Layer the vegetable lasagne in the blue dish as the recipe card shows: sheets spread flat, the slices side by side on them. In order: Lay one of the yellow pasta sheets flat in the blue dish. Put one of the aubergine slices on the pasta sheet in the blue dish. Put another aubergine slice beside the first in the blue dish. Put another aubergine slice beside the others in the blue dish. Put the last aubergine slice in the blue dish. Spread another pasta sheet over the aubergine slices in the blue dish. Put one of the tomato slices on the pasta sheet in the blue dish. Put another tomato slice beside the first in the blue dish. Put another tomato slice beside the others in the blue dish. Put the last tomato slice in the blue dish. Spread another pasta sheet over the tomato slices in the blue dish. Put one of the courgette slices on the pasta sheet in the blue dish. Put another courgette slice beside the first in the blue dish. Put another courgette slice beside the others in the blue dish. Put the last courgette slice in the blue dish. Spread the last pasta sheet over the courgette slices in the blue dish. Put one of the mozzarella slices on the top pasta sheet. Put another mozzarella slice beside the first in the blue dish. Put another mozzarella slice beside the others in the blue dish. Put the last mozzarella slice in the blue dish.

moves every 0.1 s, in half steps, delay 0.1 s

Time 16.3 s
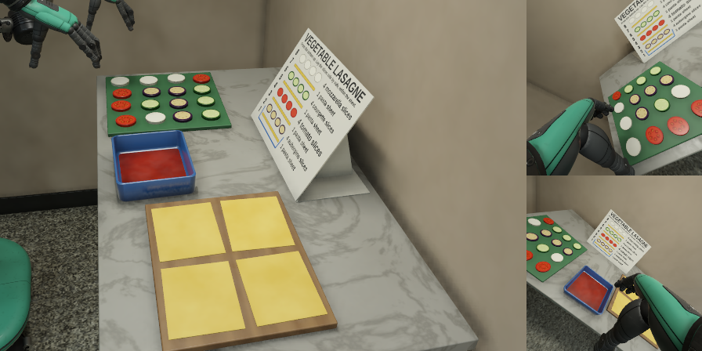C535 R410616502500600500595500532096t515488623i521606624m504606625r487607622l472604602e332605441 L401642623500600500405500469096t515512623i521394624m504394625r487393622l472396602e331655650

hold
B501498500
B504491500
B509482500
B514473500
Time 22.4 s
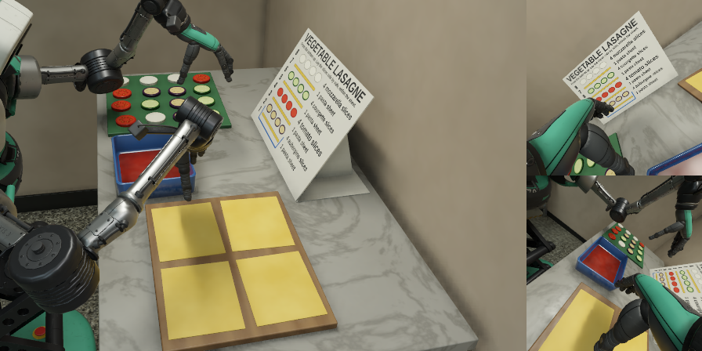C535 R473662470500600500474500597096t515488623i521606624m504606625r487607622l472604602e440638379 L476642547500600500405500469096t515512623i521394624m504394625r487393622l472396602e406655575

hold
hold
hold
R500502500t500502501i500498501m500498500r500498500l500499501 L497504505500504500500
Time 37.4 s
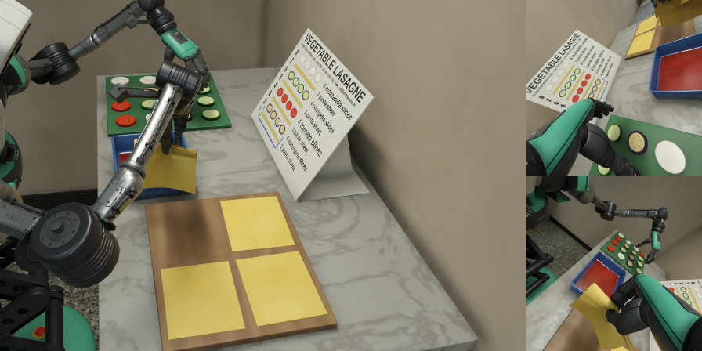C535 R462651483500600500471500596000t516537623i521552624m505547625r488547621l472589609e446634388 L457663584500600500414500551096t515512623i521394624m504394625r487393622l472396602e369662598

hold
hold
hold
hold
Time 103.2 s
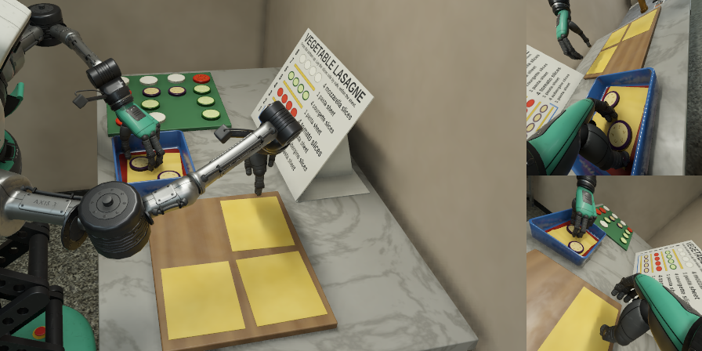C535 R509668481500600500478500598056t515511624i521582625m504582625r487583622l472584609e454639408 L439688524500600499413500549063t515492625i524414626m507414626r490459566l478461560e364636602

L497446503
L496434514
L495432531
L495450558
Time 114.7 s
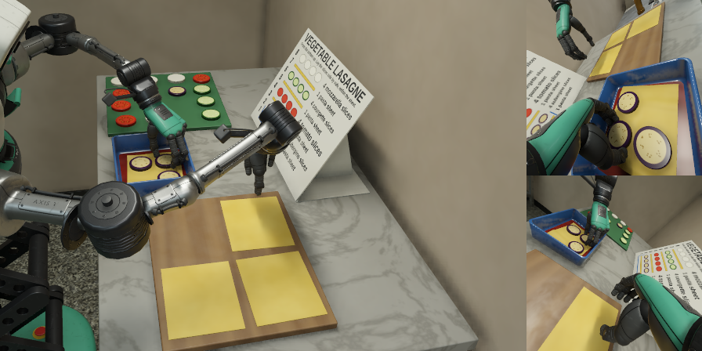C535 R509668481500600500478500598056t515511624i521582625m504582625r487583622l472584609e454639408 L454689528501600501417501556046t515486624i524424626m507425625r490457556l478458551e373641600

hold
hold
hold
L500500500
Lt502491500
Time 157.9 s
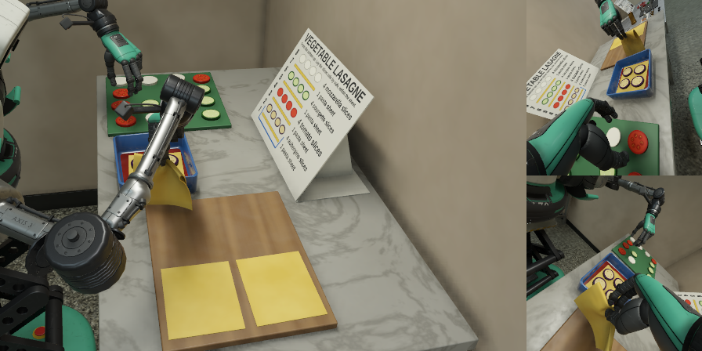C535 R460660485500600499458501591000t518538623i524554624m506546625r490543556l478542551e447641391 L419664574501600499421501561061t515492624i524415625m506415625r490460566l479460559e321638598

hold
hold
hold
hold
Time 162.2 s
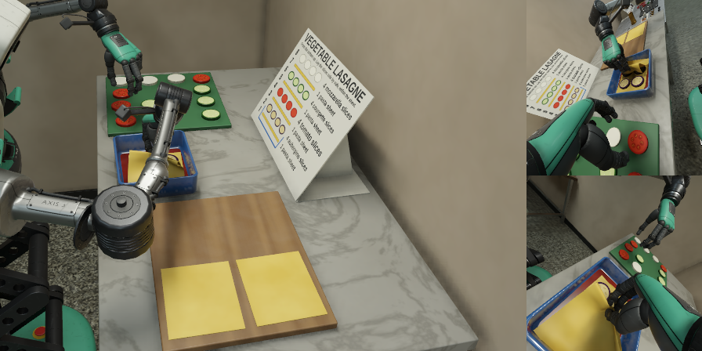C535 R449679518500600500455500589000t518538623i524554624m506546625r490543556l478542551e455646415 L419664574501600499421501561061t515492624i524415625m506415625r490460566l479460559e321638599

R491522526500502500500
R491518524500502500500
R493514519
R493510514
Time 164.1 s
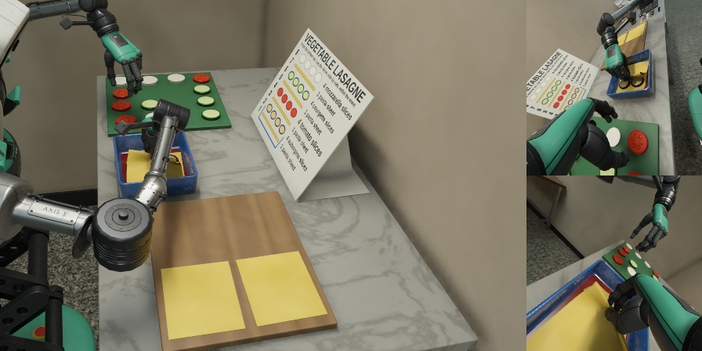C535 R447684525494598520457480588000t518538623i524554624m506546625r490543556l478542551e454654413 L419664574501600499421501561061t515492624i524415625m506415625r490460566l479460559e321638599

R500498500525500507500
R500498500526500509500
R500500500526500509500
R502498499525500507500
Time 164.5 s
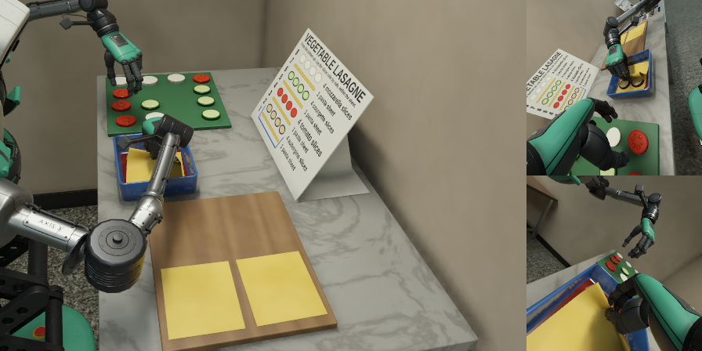C535 R447683526490593535459464584000t518538623i524554624m506546625r490543556l478542551e452659409 L419664574501600499421501561061t515492624i524415625m506415625r490460566l479460559e321638599

R501498502524500506500
R501498502521500506500
R500500500515500505500
R500500497508500503500
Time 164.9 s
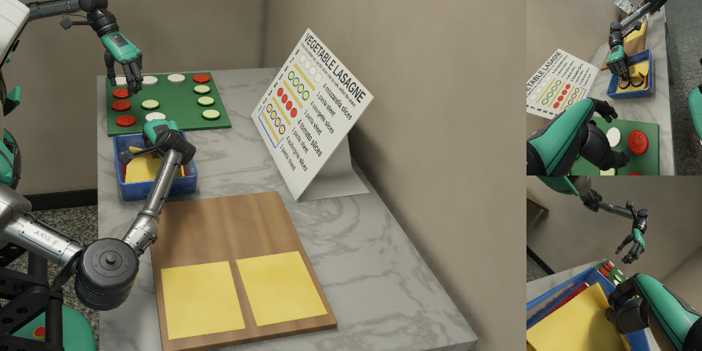C535 R447683526486586549461450577000t518538623i524554624m506546625r490543556l478542551e448666405 L419664574501600499421501561061t515492624i524415625m506415625r490460566l479460559e321638599

hold
hold
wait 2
R500500500496500498500
R502504499492500497500
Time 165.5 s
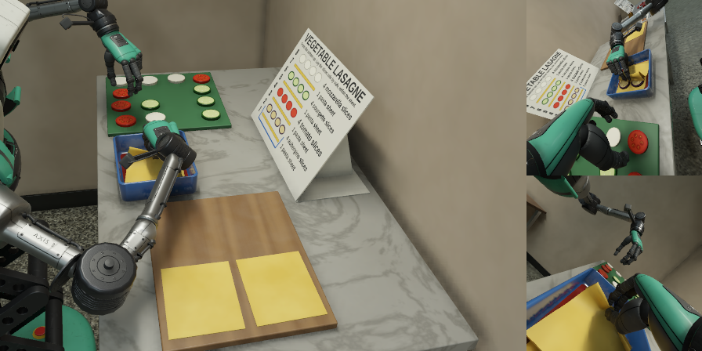C535 R447683526485585550461448576000t518538623i524554624m506546625r490543556l478542551e448668404 L419664574501600499421501561061t515492624i524415625m506415625r490460566l479460559e321638599

R502506496489500496500
R502508493486500496500e510478502
R499510493486500496500e510476502
R500508494489500496500
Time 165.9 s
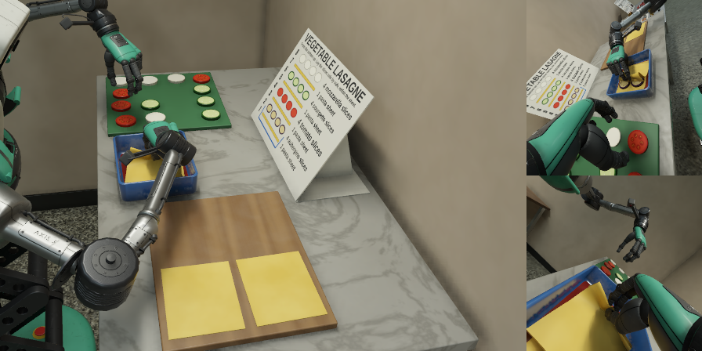C535 R447684525488589543460456580000t518538623i524554624m506546625r490543556l478542551e449664405 L419664574501600499421501561061t515492624i524415625m506415625r490460566l479460559e321638599

R499504496493500498500
R500502497
hold
hold
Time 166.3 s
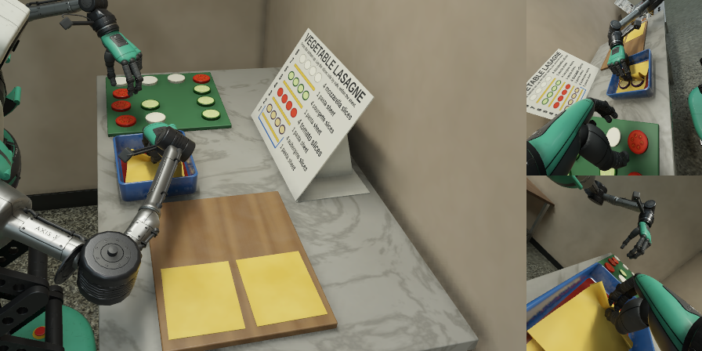C535 R447686524489591540459459582000t518538623i524554624m506546625r490543556l478542551e450663405 L419664574501600499421501561061t515492624i524415625m506415625r490460566l479460559e321638599

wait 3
R500504497
R502506496
R502506496
R500500500
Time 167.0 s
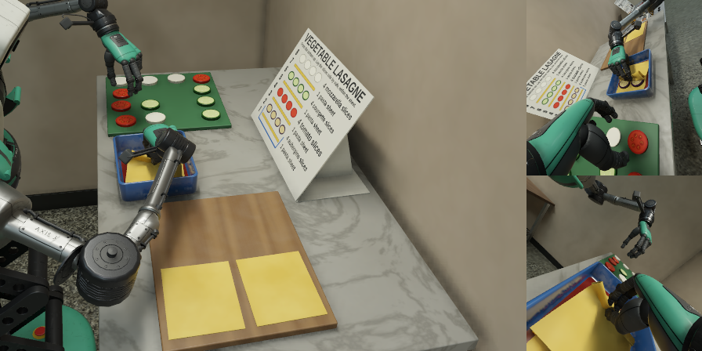C535 R448686524489591540459459582000t518538623i524554624m506546625r490543556l478542551e450663405 L419664574501600499421501561061t515492624i524415625m506415625r490460566l479460559e321638599

hold
hold
hold
R499500498
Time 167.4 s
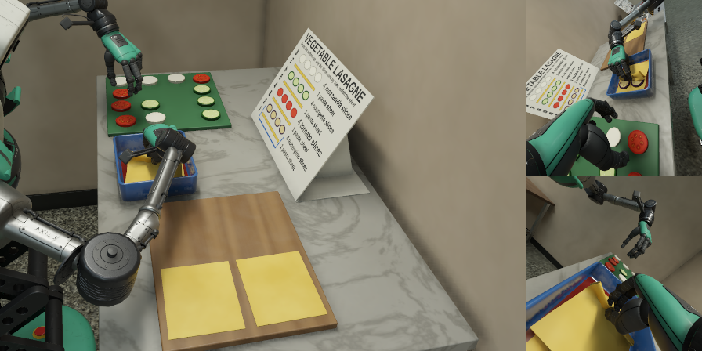C535 R448686524489591540459459582000t518538623i524554624m506546625r490543556l478542551e450663405 L419664574501600499421501561061t515492624i524415625m506415625r490460566l479460559e321638599

hold
hold
hold
R500500500496500498500
R500500500493500498500
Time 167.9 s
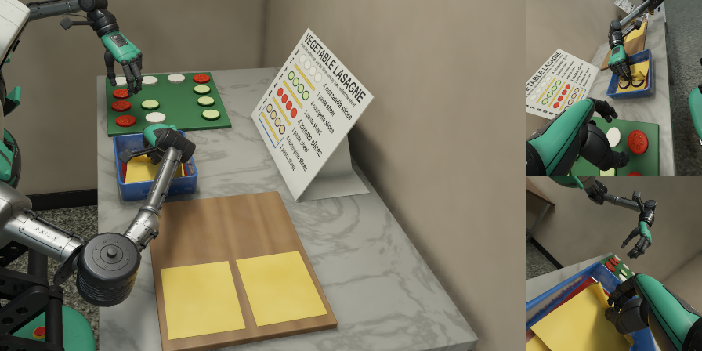C535 R448686524489592539459460582000t518538623i524554624m506546625r490543556l478542551e450663405 L419664574501600499421501561061t515492624i524415625m506415625r490460566l479460559e321638599

R500500500490500498500
R503500500489500496500
R501498502483500496500
R500498500479500494500
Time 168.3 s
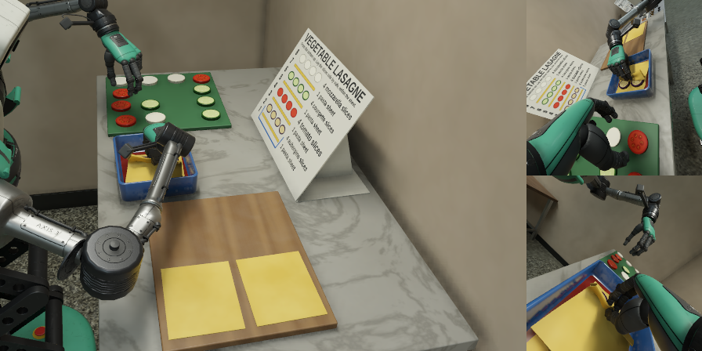C535 R448686523491594533459466585000t518538623i524554624m506546625r490543556l478542551e451661406 L419664574501600499421501561061t515492624i524415625m506415625r490460566l479460559e321638599

R499498498478500493500
R500496497478502493500
R500496497478502493500
R503496497479500494500
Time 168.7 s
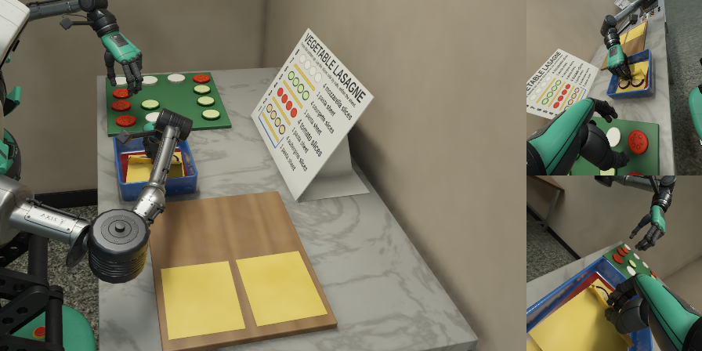C535 R448686523495598518458482589000t518538623i524554624m506546625r490543556l478542551e453655411 L419664574501600499421501561061t515492624i524415625m506415625r490460566l479460559e321638599

R502498499482500495500
R502498499485500495500
R500498500488500495500
R500498500492500497500
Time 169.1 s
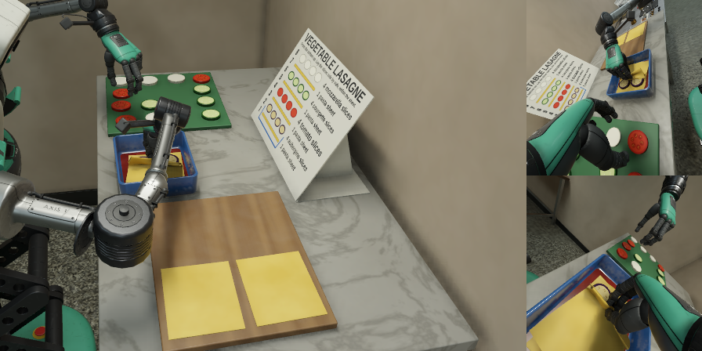C535 R449686522499600505458495590000t518538623i524554624m506546625r490543556l478542551e455650416 L419664574501600499421501561061t515492624i524415625m506415625r490460566l479460559e321638599

hold
hold
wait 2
R500504500
R500506500
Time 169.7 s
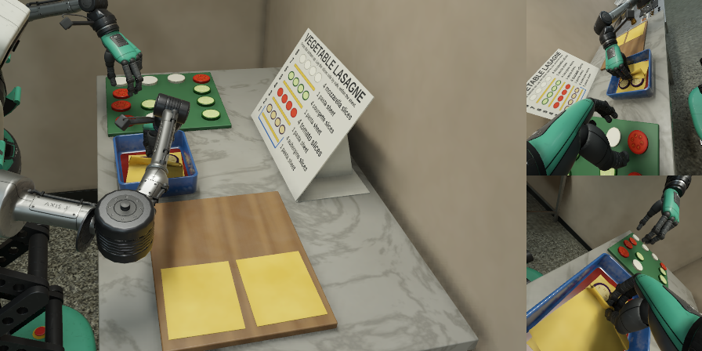C535 R449686522500600503458497591000t518538623i524554624m506546625r490543556l478542551e455650417 L419664574501600499421501561061t515492624i524415625m506415625r490460566l479460559e321638599

R500508500
R498506501
R498506501
R500500500
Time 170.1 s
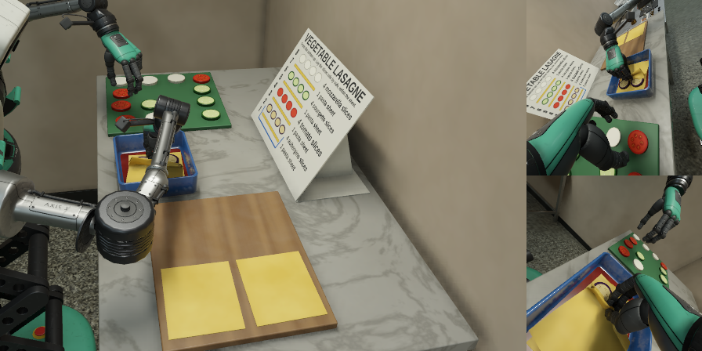C535 R449687522500600503458497591000t518538623i524554624m506546625r490543556l478542551e455650417 L419664574501600499421501561061t515492624i524415625m506415625r490460566l479460559e321638599

hold
hold
hold
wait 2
R498500501i498498500m499494496
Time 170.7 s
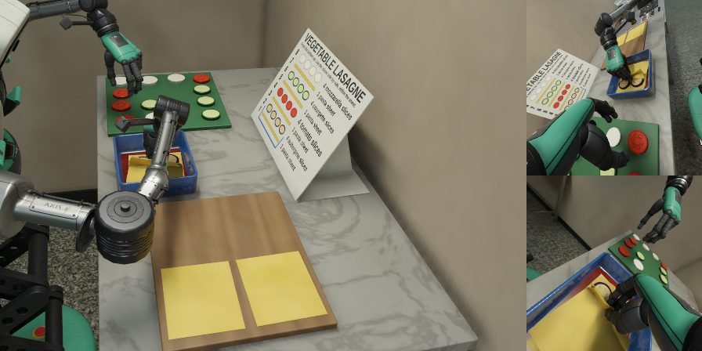C535 R449687522500600503458497591000t518538623i524554624m506546625r490543556l478542551e455650417 L419664574501600499421501561061t515492624i524415625m506415625r490460566l479460559e321638599

Ri499506500m499506500
Ri499506500
Ri498512502m500506500
Ri498512502m500506500
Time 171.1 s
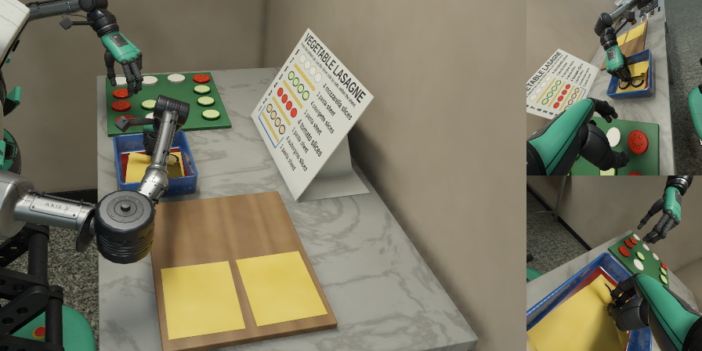C535 R448687522500600503458497591000t519550619i523564626m505554626r490543556l478542551e455650417 L419664574501600499421501561061t515492624i524415625m506415625r490460566l479460559e321638599

Ri498512502m500506500
Ri499512501m500506500
Ri498512500m500507501
Ri498512499m500508501
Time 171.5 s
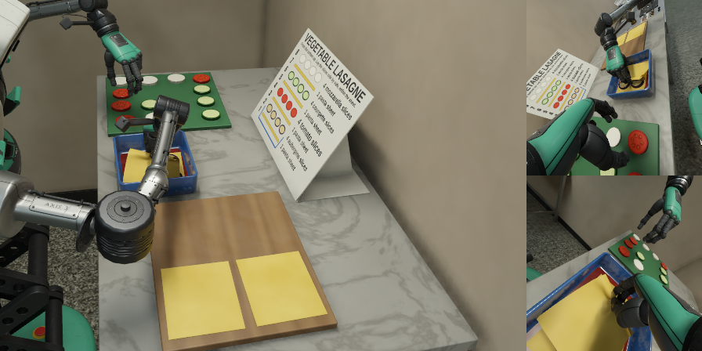C535 R448687522500600503458497590000t518560613i520582628m504564626r490543556l478542551e455650417 L419664574501600499421501561061t515492624i524415625m506415625r490460566l479460559e321638599

Ri500510499m500508501
Ri501509499m500508501
Ri502508498m500508500
Ri501507498m500508500
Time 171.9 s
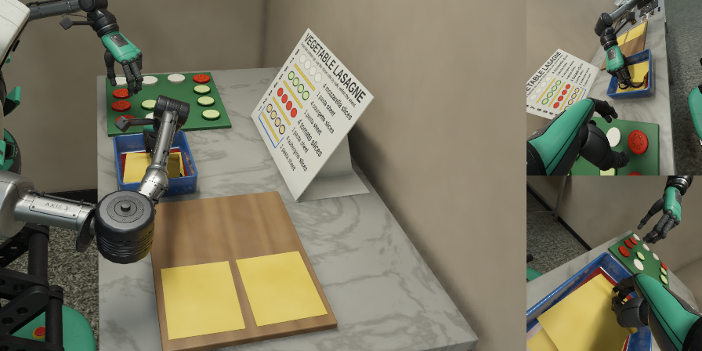C535 R448687522500600503458497591008t518561613i520594627m504574627r490543556l478542551e455650417 L419664574501600499421501561061t515492624i524415625m506415625r490460566l479460559e321638599

Rm500508500
Rm500509500
Rt500500501i500499500m500503499
Rt496479510i500490501m500489498
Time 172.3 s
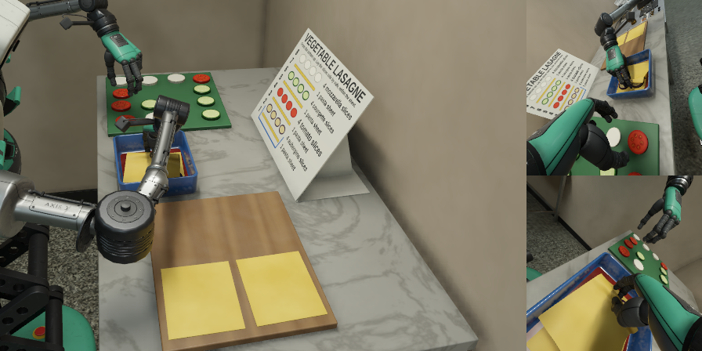C535 R448687522500600503458497591015t518561613i521599625m504583627r490543556l478542551e455650417 L419664574501600499421501561061t515492624i524415625m506415625r490460566l479460559e321638599

Rt496477510i501488502m500490499
Rt497479507i501488501m500491499
Rt498483503i500488500m500493499
Rt498484502i499488500
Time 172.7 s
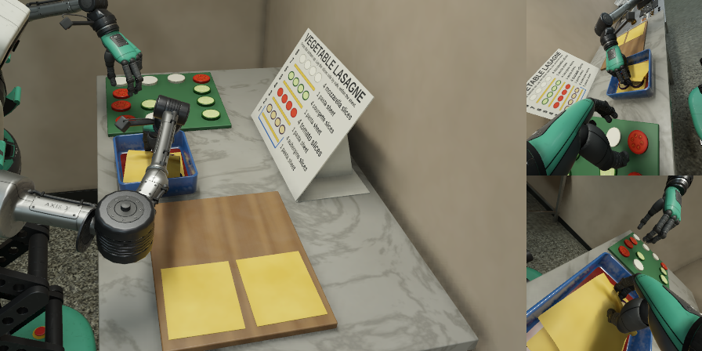C535 R448687522500600503458497591026t514535623i522583627m504571625r490543556l478542551e455650417 L419664574501600499421501561061t515492624i524415625m506415625r490460566l479460559e321638599

Rt498487501i499489499
Rt499493500
Ri500496499
hold
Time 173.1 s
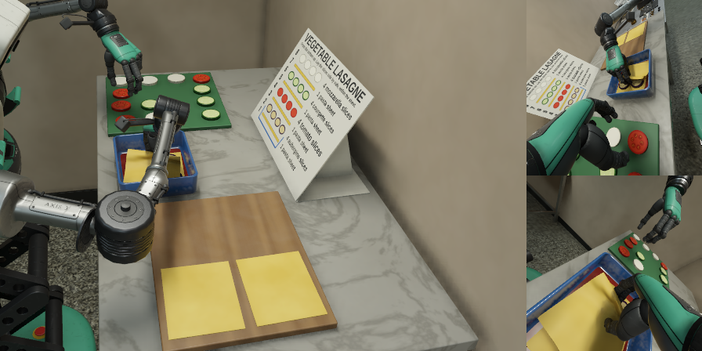C535 R448687522500600503458497591031t512523624i521572626m504567625r490543556l478542551e455650417 L419664574501600499421501561061t515492624i524415625m506415625r490460566l479460559e321638599

hold
Rt503503500i503496499m502498500r500497510l501497509
R498498501t503504501i503495500m502496501
R498498504t502504500m501496500
Rt501504500i500496500m500495500
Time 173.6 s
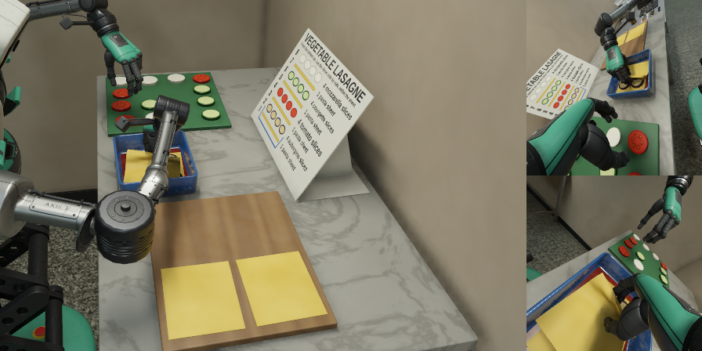C535 R448687522500600503458497591027t514525624i523569625m506565625r490540564l479539558e455650417 L419664574501600499421501561061t515492624i524415625m506415625r490460566l479460559e321638599

R501498502t500505500i500494500m500494500
Rt500504500
R500496500t500504500i500495500m500495500
R499496498t500504500i500494500m500494500
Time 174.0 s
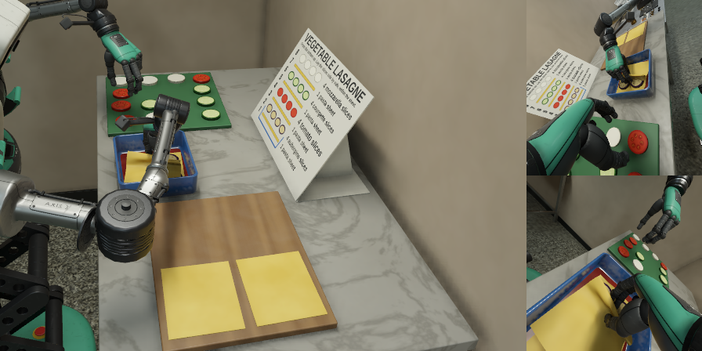C535 R449686523500600503458497591015t515531624i524563626m506559626r490540566l479539560e455650418 L419664574501600499421501561061t515492624i524415625m506415625r490460566l479460559e321638599

Rt500504500i500494500m500494500
Rt500504500i500494500m500494500
Rt500505500i500493500m500494500
Rt500505500i500493499m500494499
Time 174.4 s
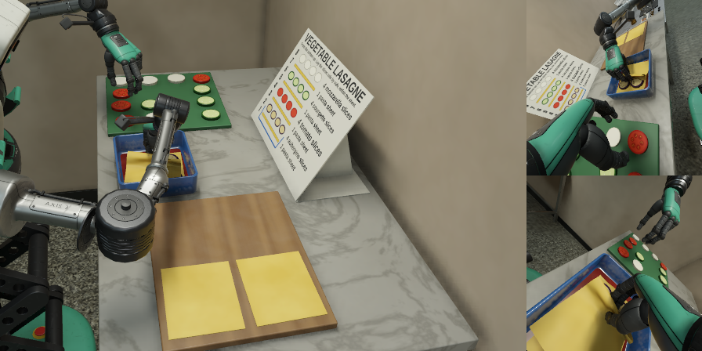C535 R448686523500600503458497591005t515535624i524556626m506552626r490540566l479539560e455650418 L419664574501600499421501561061t515492624i524415625m506415625r490460566l479460559e321638599

Rt500506500i500492498
Rt500508499
Rt501511497i498495499m499493497l500501499
Rt502519493i496492497m499489494r500500497l500500498
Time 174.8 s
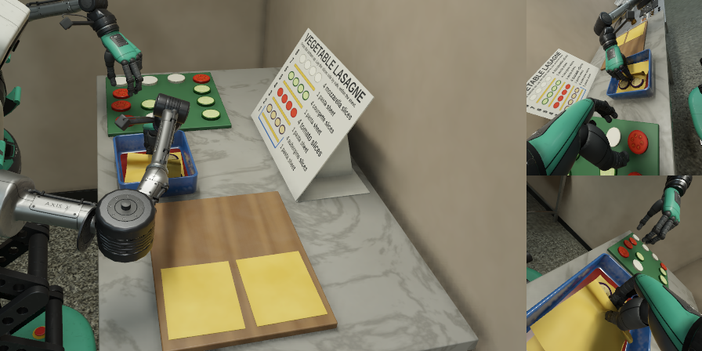C535 R448686523500600503458497591000t515536626i525550626m507550627r490540566l479539560e455650418 L419664574501600499421501561061t515492624i524415625m506415625r490460566l479460559e321638599

Rt503525490i495488495m498486492l501500497
Rr500500497l501500497
Rm496487493r500500497
Rt503526490l500500497
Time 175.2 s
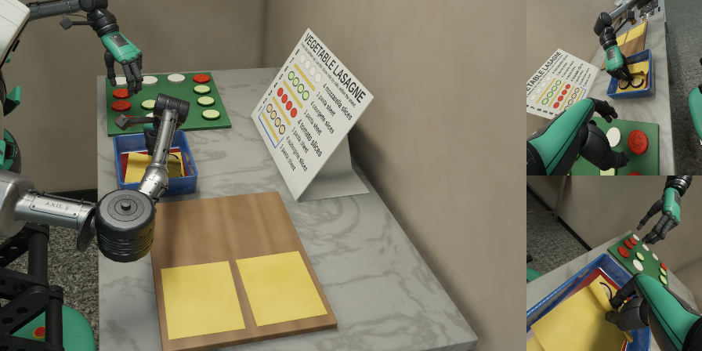C535 R448686523500600503458497591000t515535626i523548625m508549627r490540562l479539556e455650418 L419664574501600499421501561061t515492624i524415625m506415625r490460566l479460559e321638599

Rr500500497
Rt504532486i497487494m496485491r500501497l500500498
R500498500t504534485i496486494m496484490l500501498
R500494500r500501498
R500490500r500501498l500501498
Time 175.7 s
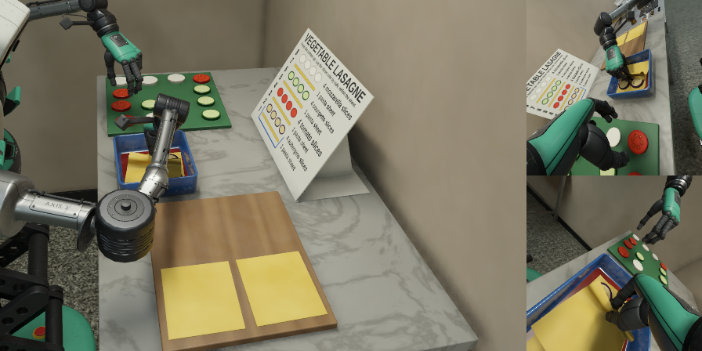C535 R448686523500600503458497591000t514535626i520549625m507549627r490541559l479539553e455650418 L419664574501600499421501561061t515492624i524415625m506415625r490460566l479460559e321638599

R500488500r500501498
R499484498i494489495l500501499
R499486498r500501499
Ri494490495l500501499
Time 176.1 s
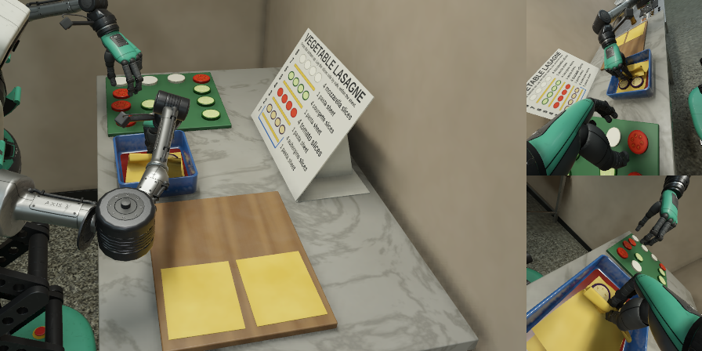C535 R448684522500600503458497591000t514536625i525546624m506548626r490542557l478541551e455649418 L419664574501600499421501561061t515492624i524415625m506415625r490460566l479460559e321638599

Rr500501499
hold
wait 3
R499492496498500501500
R501484492498498501500
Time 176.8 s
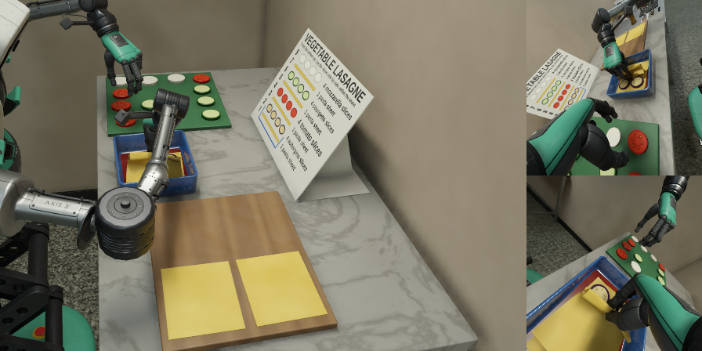C535 R448683522499600503458497591000t514536625i525545624m506548626r490543556l478542550e455649418 L419664574501600499421501561061t515492624i524415625m506415625r490460566l479460559e321638599

R502474487
R504466483497496500500
R504454478496494498500
R506446473496492498500
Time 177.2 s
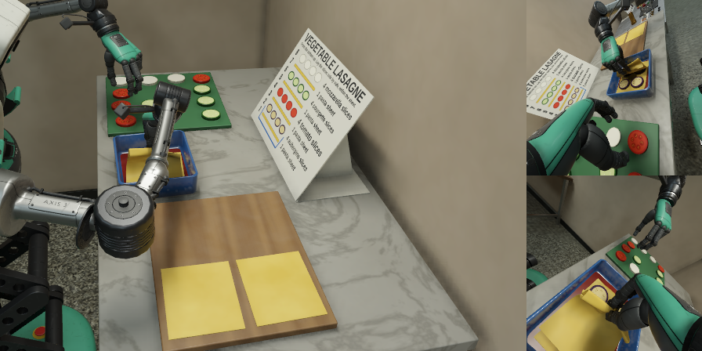C535 R449677519499600502456498590000t514536625i525545624m506548626r490543556l478542550e455647417 L419664574501600499421501561061t515492624i524415625m506415625r490460566l479460559e321638599

R506442471497492500500
R506444471497492500500e499472490
R508444472499492498500e499470490
R507442475499492498500
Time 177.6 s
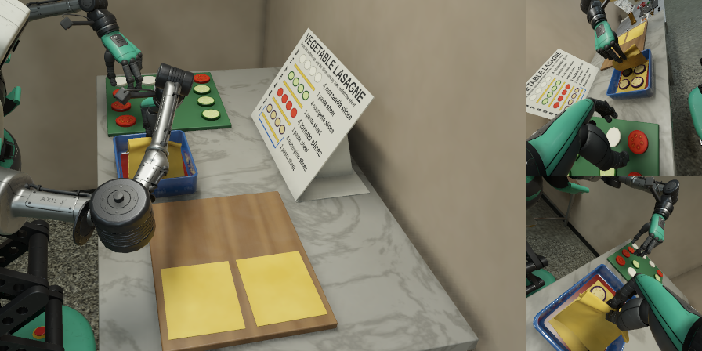C535 R450666514500600500451500587000t514536625i525545624m506548626r490543556l478542550e455642415 L419664574501600499421501561061t515492624i524415625m506415625r490460566l479460559e321638599

R509442476498492501500
R510442478498492501500
R510444475500492500500
R509448471500492500500
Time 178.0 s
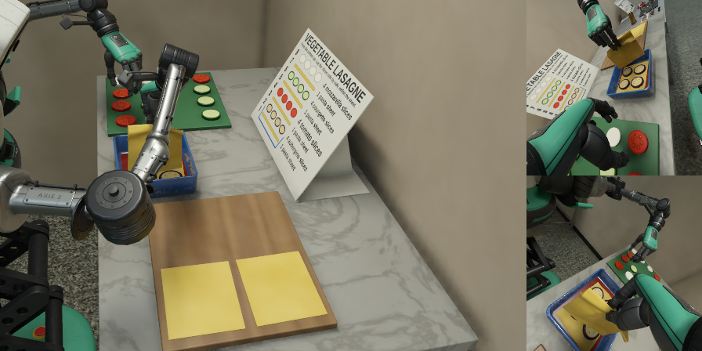C535 R452655509500600500446500584000t514536625i525545624m506548626r490543556l478542550e455638414 L419664574501600499421501561061t515492624i524415625m506415625r490460566l479460559e321638599

R511458461500494500500
R513470451498494501500
R515486444e491496460
R515496441500496500500
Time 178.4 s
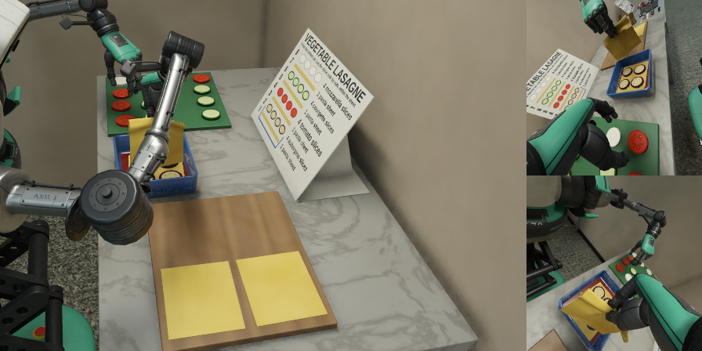C535 R455647499500600500442500582000t514536625i525545624m506548626r490543556l478542550e454635409 L419664574501600499421501561061t515492624i524415625m506415625r490460566l479460559e321638599

R515500439
R517502440500496500500
R513518448
R511536461
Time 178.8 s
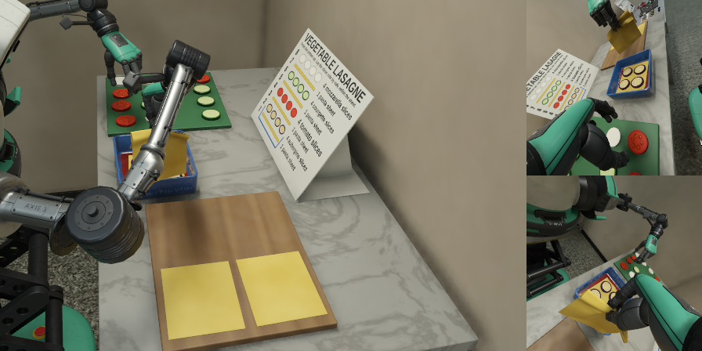C535 R458647489500600501441500581000t514536625i525545624m506548626r490543556l478542550e452637402 L419664574501600499421501561061t515492624i524415625m506415625r490460566l479460559e321638599

R506544479
R502542493
R500532500e496506493
R501522502
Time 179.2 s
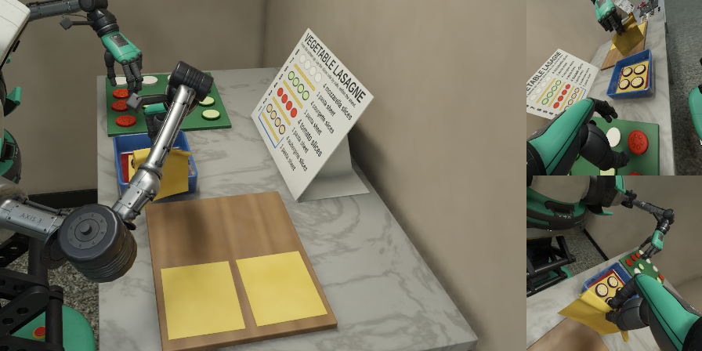C535 R459656485500600500441500581000t514536625i525545624m506548626r490543556l478542550e450641396 L419664574501600499421501561061t515492624i524415625m506415625r490460566l479460559e321638599

hold
R500504500
hold
hold
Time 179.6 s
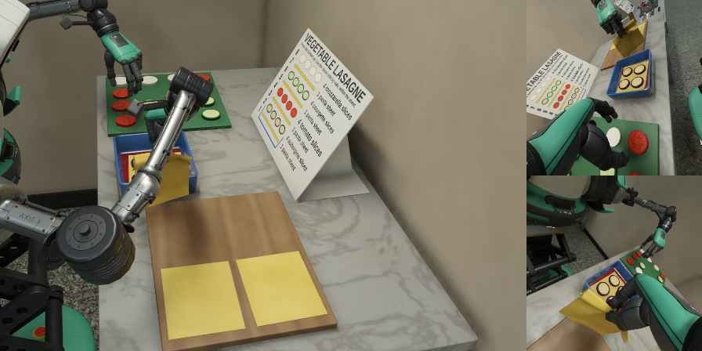C535 R459658485500600500441500581000t514536625i525545624m506548626r490543556l478542550e450641396 L419664574501600499421501561061t515492624i524415625m506415625r490460566l479460559e321638599

hold
hold
hold
hold
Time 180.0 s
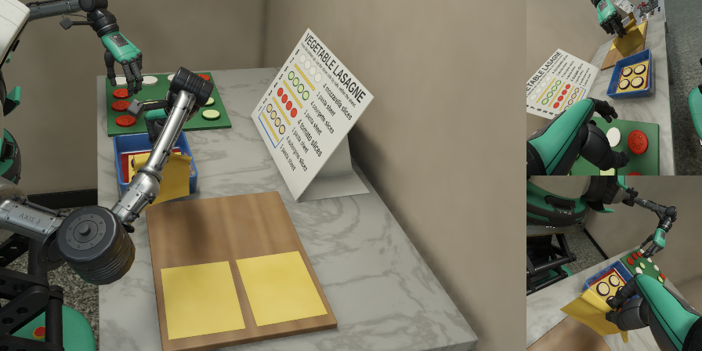C535 R459658485500600500441500581000t514536625i525545624m506548626r490543556l478542550e450641396 L419664574501600499421501561061t515492624i524415625m506415625r490460566l479460559e321638599

hold
hold
hold
hold
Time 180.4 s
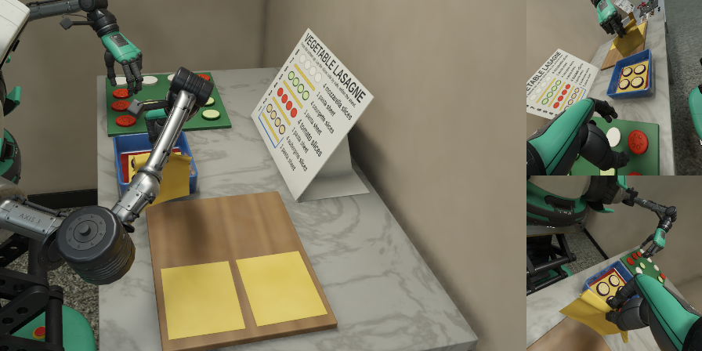C535 R459658485500600500441500581000t514536625i525545624m506548626r490543556l478542550e450641396 L419664574501600499421501561061t515492624i524415625m506415625r490460566l479460559e321638599

hold
hold
hold
hold
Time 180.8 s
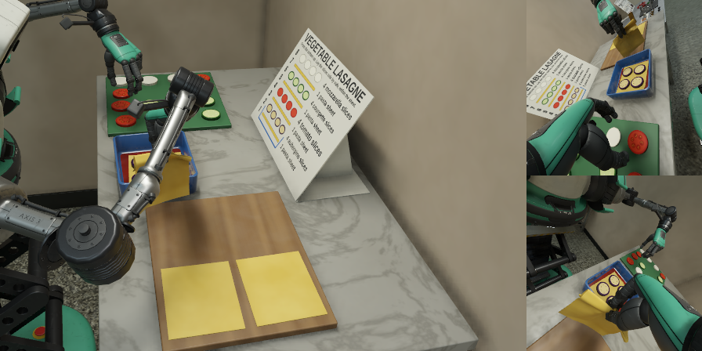C535 R459658485500600500441500581000t514536625i525545624m506548626r490543556l478542550e450641396 L419664574501600499421501561061t515492624i524415625m506415625r490460566l479460559e321638599

R498502501500504500500
R498504501500508500500
R498504501500510500500
R500504503500512500500
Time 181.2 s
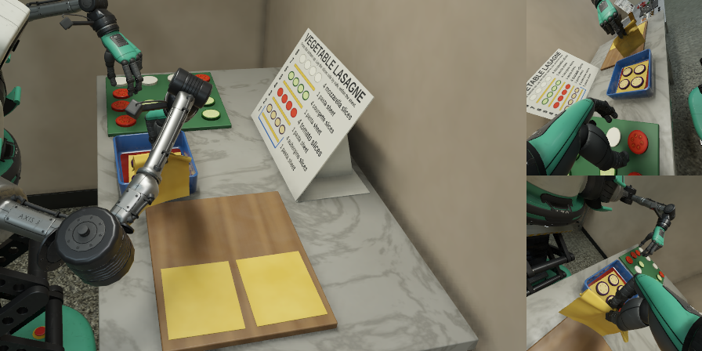C535 R459658485500600500444500583000t514536625i525545624m506548626r490543556l478542550e450641395 L419664574501600499421501561061t515492624i524415625m506415625r490460566l479460559e321638599

R498504504500516500500
R498504504500518500500
R497504503500518500500
R497506503500516500500
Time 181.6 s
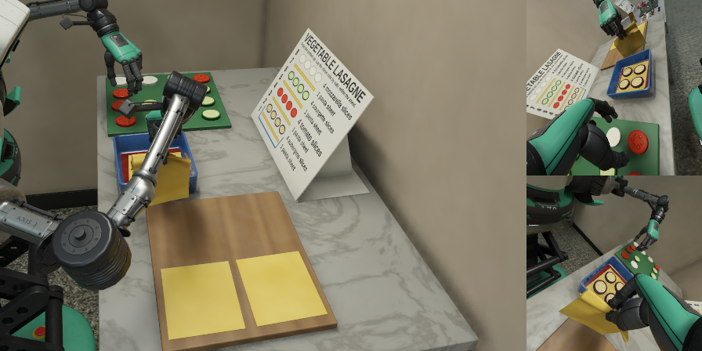C535 R459659486500600500453500588000t514536625i525545624m506548626r490543556l478542550e449642393 L419664574501600499421501561061t515492624i524415625m506415625r490460566l479460559e321638599

R497506505500516500500
R495506507500516500500
R496508511500516500500
R493514522500514500500
